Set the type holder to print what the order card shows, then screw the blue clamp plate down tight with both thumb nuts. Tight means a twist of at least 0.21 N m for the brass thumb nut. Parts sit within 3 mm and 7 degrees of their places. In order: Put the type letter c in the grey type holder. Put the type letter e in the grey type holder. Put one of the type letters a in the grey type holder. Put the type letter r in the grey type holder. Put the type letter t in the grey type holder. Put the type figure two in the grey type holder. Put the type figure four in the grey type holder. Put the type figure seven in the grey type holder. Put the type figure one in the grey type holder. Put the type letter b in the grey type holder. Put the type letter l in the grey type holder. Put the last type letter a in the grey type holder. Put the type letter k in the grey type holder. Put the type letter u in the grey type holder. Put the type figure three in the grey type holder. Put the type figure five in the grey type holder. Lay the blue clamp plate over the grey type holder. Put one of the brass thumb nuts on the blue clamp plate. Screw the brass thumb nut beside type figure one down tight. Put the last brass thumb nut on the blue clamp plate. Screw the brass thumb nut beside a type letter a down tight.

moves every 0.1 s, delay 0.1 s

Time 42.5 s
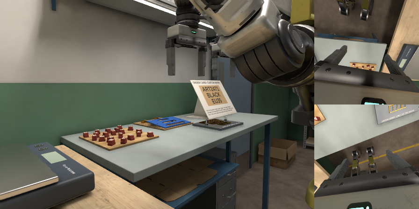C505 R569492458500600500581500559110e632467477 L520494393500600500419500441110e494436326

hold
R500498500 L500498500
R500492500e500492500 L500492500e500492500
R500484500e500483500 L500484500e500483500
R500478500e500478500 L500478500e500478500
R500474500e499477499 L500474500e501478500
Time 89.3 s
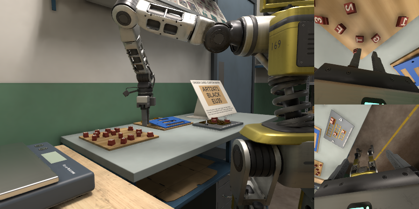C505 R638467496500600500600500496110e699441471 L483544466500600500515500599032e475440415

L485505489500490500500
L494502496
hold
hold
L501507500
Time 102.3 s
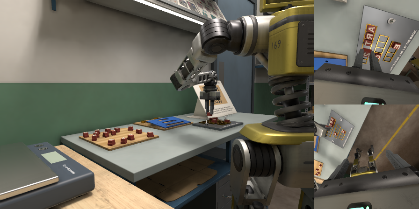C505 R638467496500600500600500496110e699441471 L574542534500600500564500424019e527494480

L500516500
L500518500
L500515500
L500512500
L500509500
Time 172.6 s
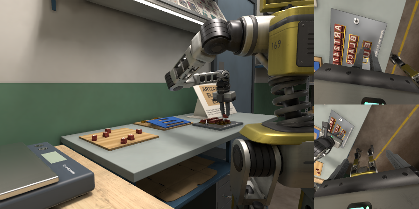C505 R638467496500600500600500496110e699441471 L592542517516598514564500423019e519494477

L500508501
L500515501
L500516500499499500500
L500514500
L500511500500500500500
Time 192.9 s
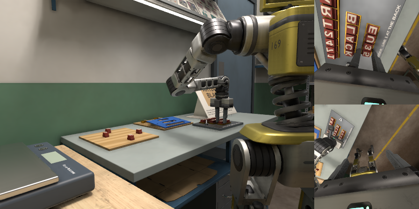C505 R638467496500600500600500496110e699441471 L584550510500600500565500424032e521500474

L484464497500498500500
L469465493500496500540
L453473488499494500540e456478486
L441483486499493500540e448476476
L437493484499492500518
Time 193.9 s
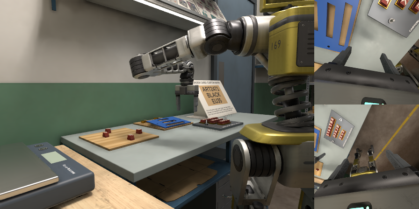C505 R638467496500600500600500496110e699441471 L532533498501600500580500440086e483481449

L436500484500492501500
L436500484500492501500
L437500485500492500500
L438500485500492500500
L441500485500493500500
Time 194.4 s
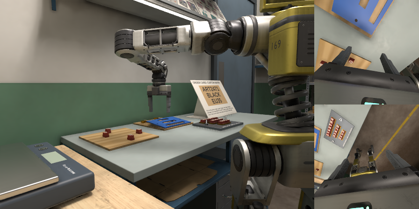C505 R638467496500600500600500496110e699441471 L497533490500600500588500453086e473464425

L451500487500494500500
L466500492500496501500
L481500496500498501500
L493501498
hold
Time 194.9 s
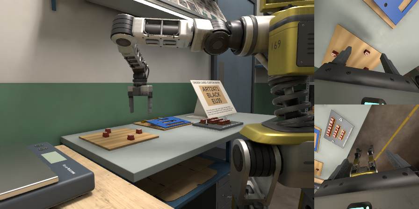C505 R638467496500600500600500496110e699441471 L478533485500600500592500460086e472455417

hold
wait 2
B499500499
B499500489
B500500471
L501499501 B501500456
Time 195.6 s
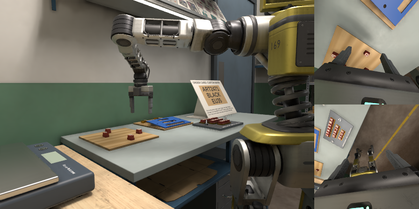C505 R640467494500600500600500493110e699441469 L480533487500600500591500458086e472455418

B500500450
R501500500 B500500455
B500500469
B501500485
L499501500 B503500485
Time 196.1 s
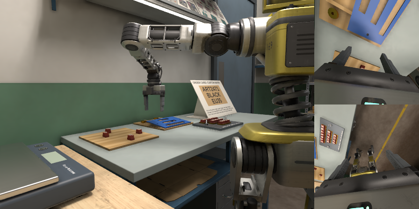C505 R654467488500600500598500478110e709441453 L494533505500600500583500445086e477455438

B508500471
B512500455
L502500501 B514499449
L501500501 B512499454
B508500468
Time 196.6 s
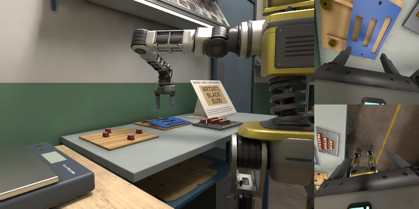C505 R667467485500600500594500465110e716441444 L511533524500600500575500434086e484455458

hold
L498500499
R498500500
L500500499
hold
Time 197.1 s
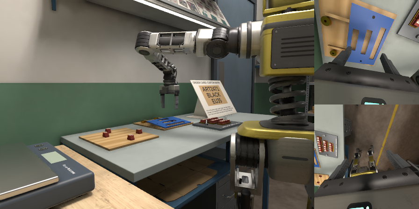C505 R670467484500600500592500462110e718441439 L516533529500600500572500431086e487455467

hold
hold
L499507502500502500500
L498514503500504500500
L498517504500505500500
L498514504500505500500
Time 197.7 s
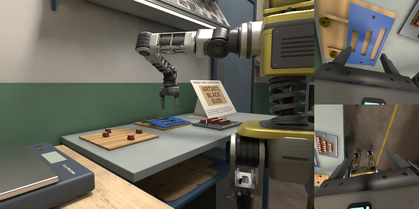C505 R670467484500600500592500462110e718441439 L516536529500600500570500429086e488456468

L499508502
L499503500
hold
hold
L501510499503499503500
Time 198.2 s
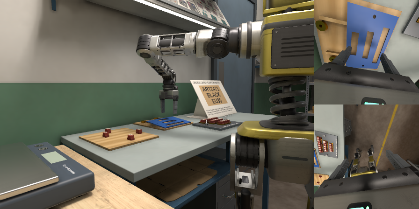C505 R670467484500600500592500462110e718441439 L515540530500600500567500426086e488458469

L502520499506498505500
L503523498506498505500
L502521498505499505500
L500517500504500503500
L499512501
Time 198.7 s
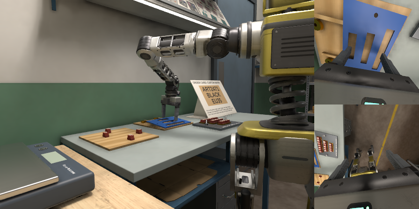C505 R670467484500600500592500462110e718441439 L516549530492599508568511428086e489460470

L499507501500499500500
L500503500500499500473
L500500500500500500500
hold
hold
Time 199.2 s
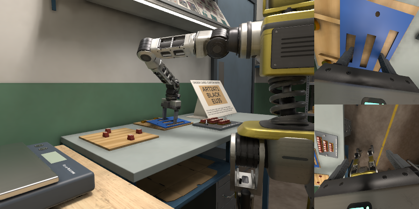C505 R670467484500600500592500462110e718441439 L515552530492599510569513429073e489461471

L500499500
L500496500
L500491500
L500485500
L501481500500501500500
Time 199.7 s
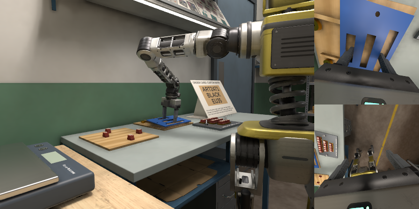C505 R670467484500600500592500462110e718441439 L515550530492599510569513428073e489460470

L504483500499506500500
L509487500498513501500
L516490499497522502500
L523492498497530502500
L526494498497534502500
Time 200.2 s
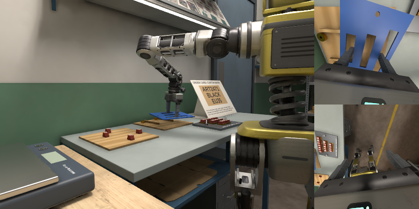C505 R670467484500600500592500462110e718441439 L521542529492599509548511413073e488458470

L526496498496535502500
L526497498496536501500
L527498499497536501500
L527498499497535501500
L526499498497535501500
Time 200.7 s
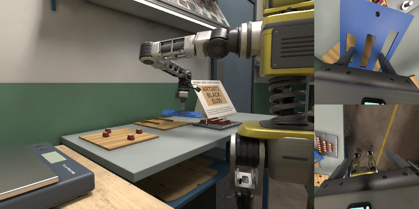C505 R670467484500600500592500462110e718441439 L535541528494600507482506402073e490464474

L526499498497536501500
L526499498497536501500
L526499498497536501500
L526500498498536501500
L527500498498536501500e512512514
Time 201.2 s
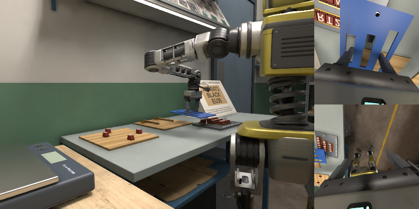C505 R670467484500600500592500462110e718441439 L549540527496600504423500436073e495472480

L527500498498536500500e514511515
L526500499498536500500e513512513
L526501498498536500500e515511514
L526501498498536500500
L526502498498536500500
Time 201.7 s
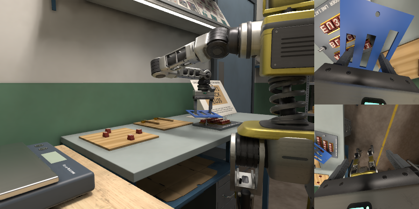C505 R670467484500600500592500462110e718441439 L564541526498600503400498499073e502479488

L526502498498536500500
L526502498499536500500
L525502499499534499500
L523503499499531499500
L517503499499523499500
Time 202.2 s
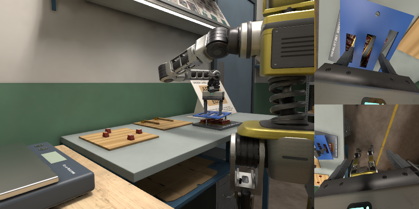C505 R670467484500600500592500462110e718441439 L578542525500600500421499562073e512484495

L511503499500515500500
L505502499500508500500
hold
hold
L499501500
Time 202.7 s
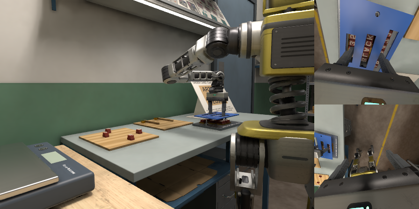C505 R670467484500600500592500462110e718441439 L582543524500600500435500576073e516486497

L500502500499500500500
L500503500
L500503500
L500504500
L500506500
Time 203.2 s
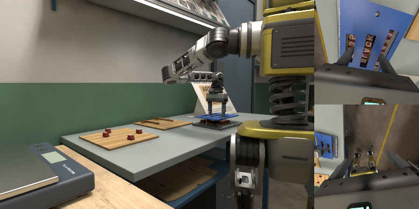C505 R670467484500600500592500462110e718441439 L582545525500600499435500576073e516487497

L500507500
L500506500
L500505500500500500500
L500503500
hold
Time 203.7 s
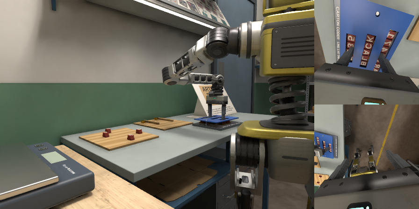C505 R670467484500600500592500462110e718441439 L582548525500600499435501576073e516488497

L500500500
hold
hold
L500500500500500500514
L500500500500500500505
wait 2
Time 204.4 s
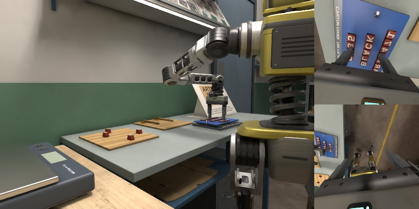C505 R670467484500600500592500462110e718441439 L582548525500600499435501576078e516488497

L500495500
L500484500
L495481502500496501462
L485487506501489501500
L470493513502478501500
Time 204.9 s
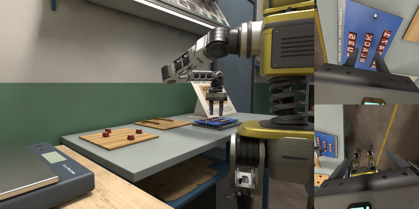C505 R670467484500600500592500462110e718441439 L580543525499600499432500573040e515486497

L455495520502466501500
L445495525503459501500
L441496527504456501500
L440498527504455501500
L439501527505455501500
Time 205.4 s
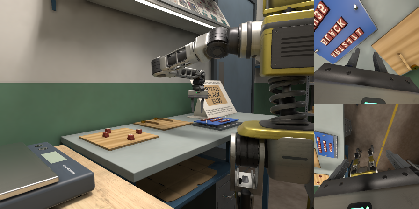C505 R670467484500600500592500462110e718441439 L553540538496600503401496512040e503478489

L439502527505455501500
L440503527506455500500
L440505527507455499500
L440507527507456499500
L441508526507457499500
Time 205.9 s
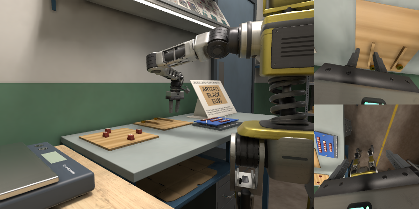C505 R670467484500600500592500462110e718441439 L520542553492599508427500432040e497474483

L444510525507459498500
L454510521506466498500
L469508514505476499500
L483506508503487500500
L494503504501495500500
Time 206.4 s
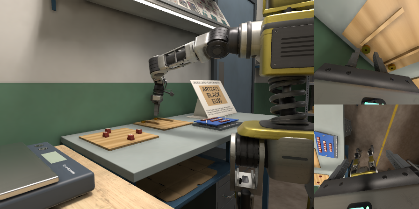C505 R670467484500600500592500462110e718441439 L496547564489599512481510402040e500477486

hold
hold
hold
hold
L501506500500501501500
L501513501
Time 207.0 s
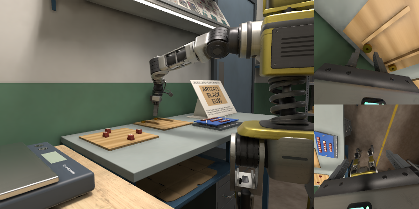C505 R670467484500600500592500462110e718441439 L495547564489599512483510402040e501478487

L501516501
L501514500
L500509500
L500504500500500500472
hold
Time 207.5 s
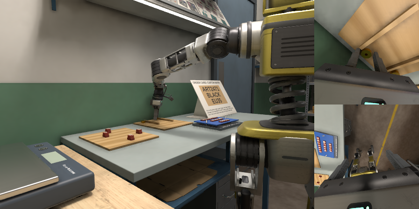C505 R670467484500600500592500462110e718441439 L496554564488598512482510402040e503481488

hold
hold
L500498500
L500490500
L501481499501499500500
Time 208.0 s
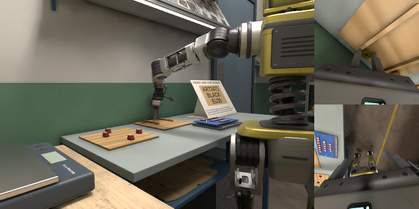C505 R670467484500600500592500462110e718441439 L496553564488599512482510402029e503481488

L506477495501492499500
L513477490501483496500
L523480483502470494500
L531484475502459492500
L535489471502453491500
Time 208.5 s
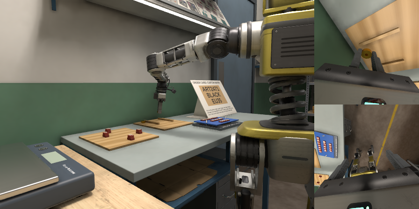C505 R670467484500600500592500462110e718441439 L503542559490599511517513402029e497474484

L536494471502451490500
L537497471501450491500
L537498471500450491500
L537499471499450492500
L537500471498450492500
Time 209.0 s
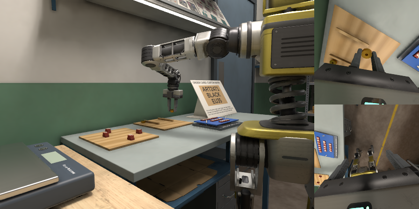C505 R670467484500600500592500462110e718441439 L523539542497600508589506456029e492467477

L537500471497449492500
L537501471497449493500
L536502471496450494500
L536503471495450494500
L536503471494450494500
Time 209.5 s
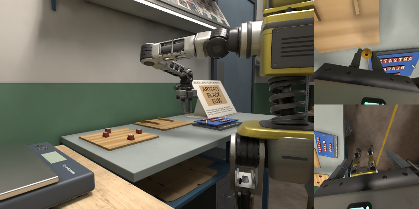C505 R670467484500600500592500462110e718441439 L543539526505600504588494547029e491465475

L536504471494450494500
L535506473494452495500
L532507475493456496500
L524507481494467497500
L515506488496479498500e504506505
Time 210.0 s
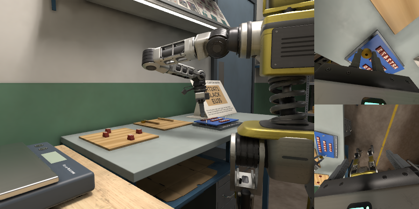C505 R670467484500600500592500462110e718441439 L561543511512599500521498598029e493470477

L507503494498490499500e502501503
Le500498501
hold
hold
L501501501
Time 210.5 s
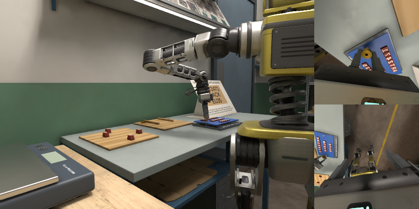C505 R670467484500600500592500462110e718441439 L564544509514599499508500600029e494472478

L502503501
L501505501
L500506501
L500506500
L500507500500499500500
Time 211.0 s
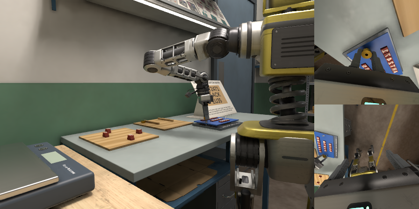C505 R670467484500600500592500462110e718441439 L564545510514599499508500600029e494473479

L500509500
L500509499
L499508499
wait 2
L499503499
L499498499
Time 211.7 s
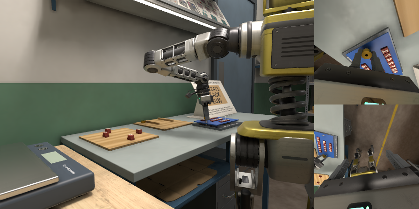C505 R670467484500600500592500462110e718441439 L565546510514599500507499600027e494473479

L499493499
L500489500
L500492500
hold
L500499500
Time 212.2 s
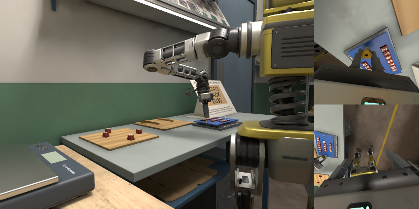C505 R670467484500600500592500462110e718441439 L564543509514599499507500600027e494472479

hold
hold
L500502500
L499504500
L499506500
L499507500
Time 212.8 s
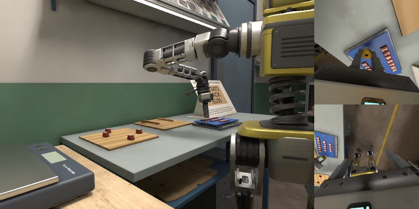C505 R670467484500600500592500462110e718441439 L564544509514599499507500600027e494472479

L500507500
L500507500
L500506500
L499507500
hold
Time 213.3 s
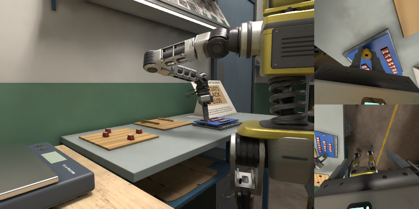C505 R670467484500600500592500462110e718441439 L564546509514599499507500600027e494473479

L499508500
hold
hold
L499503500
L499498500
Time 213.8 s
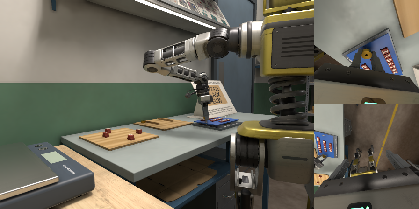C505 R670467483500600500592500462110e718441439 L564546509514599499507500600027e494473479

L500492500
L500488500
L500492500
hold
hold
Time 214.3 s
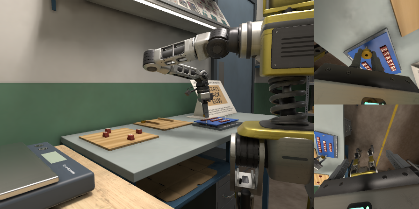C505 R670467484500600500592500462110e718441439 L564543510514599499507500600027e494472478

hold
L500502499
L500504499500500499500
L500506500
L500507500
L500507500
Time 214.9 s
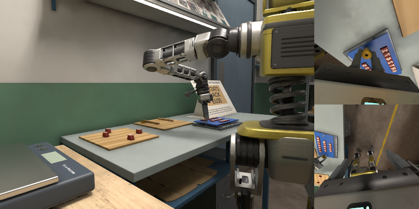C505 R670467484500600500592500462110e718441439 L564545509514599499507500600027e494472478

L500507500
L500506500
L500507500
L500508500
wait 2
L500503500
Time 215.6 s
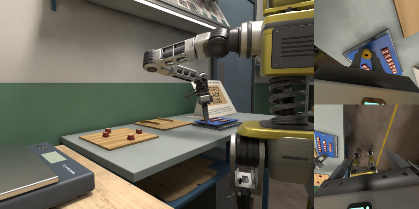C505 R670467483500600500592500462110e718441439 L564546509515599500507499600027e494472478

L500498500
L500493500
L500488500
L500491500
hold
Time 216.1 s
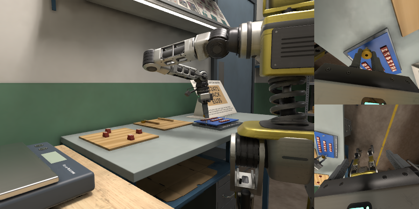C505 R670467484500600500592500462110e718441439 L564543509515599499507500600027e493472478

hold
L500502500
L500505500
L500507500
L500507500500500501500
L500507500
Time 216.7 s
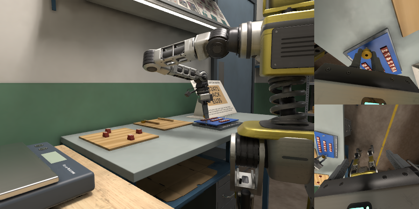C505 R670467484500600500592500462110e718441439 L564544509514599499507500600027e494472478

L500507500
L500506500
L500508500
hold
hold
L500503500
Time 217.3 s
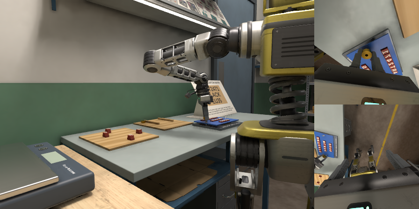C505 R670467483500600500592500462110e718441439 L564546509514599499507500600027e494473479

L500498500
L500493500
L500489500
L500492500
L500497500
